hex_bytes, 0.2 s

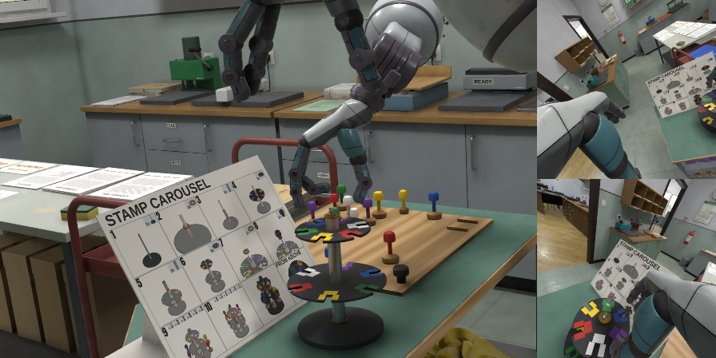R 73 357 1238, -3 97 -25, -99 0 12, 60, tips 25 10 151, 26 113 154, 7 67 132. L 32 101 816, 0 100 0, 93 0 -37, 119, tips 21 14 152, 30 -130 154, 6 -130 154. Base. Camera 590, -2 25 97, 100 10 0

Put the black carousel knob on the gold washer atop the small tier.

8008008008008008000A77F07AB7EE8248227EF8118E9811800800800800800800000800800800800800800800800800800800800
